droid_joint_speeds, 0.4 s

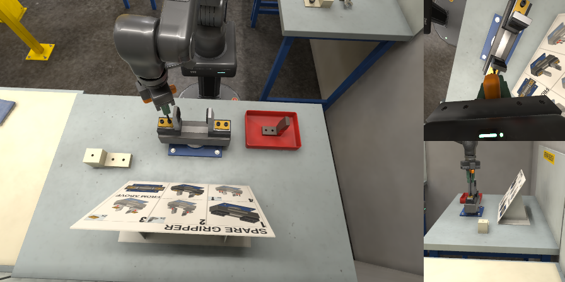R joints 7 26 83 0 70 -123, 519 -120 224, 1 0 -100, 90 44 1, 17. Torso joints 486. Camera 830 9 719, -39 1 -92, -1 100 2

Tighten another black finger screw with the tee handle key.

[-0.01, 0.00, 0.00, 0.00, -0.01, 2.25, 1.00, 0.000]
